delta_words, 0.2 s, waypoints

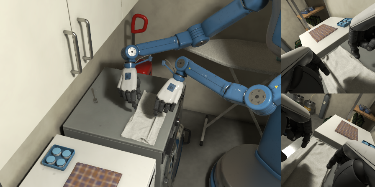R -21 1117 1272, 21 98 -6, -24 0 -97, 37, tips 21 26 176, 21 107 178, 9 62 105, -14 57 94, -30 56 84. L 104 1116 1208, -18 98 7, 49 3 87, 37, tips 21 -26 177, 21 -107 178, 9 -62 105, -14 -57 94, -30 -56 85. Camera 2044, 0 64 77, 100 0 0

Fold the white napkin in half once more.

R left 1 down 24 near 11 tipnear 1 ccw 4 close 1t501500500r500500500l500500500 L left 2 down 24 away 12 tipaway 1 ccw 3 open 1t500500500i500500500m500500500r500500500l500500500
